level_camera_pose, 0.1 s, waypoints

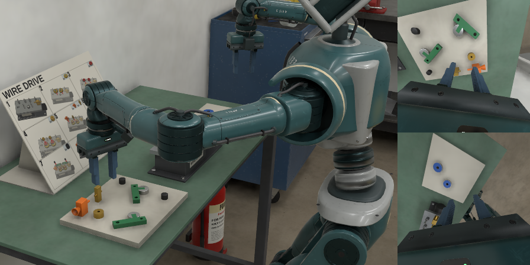R 162 604 1847, 0 100 0, 97 0 26, 45. L -211 690 1259, 0 100 0, -74 1 -67, 38. Base. Camera 791, 1 41 91, 100 -3 0
R540651712500600500597500526045 L447673565500600500426501433038 B500500500

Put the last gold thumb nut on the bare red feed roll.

R540651712500600501597500526045 L444681561500600500436500423038
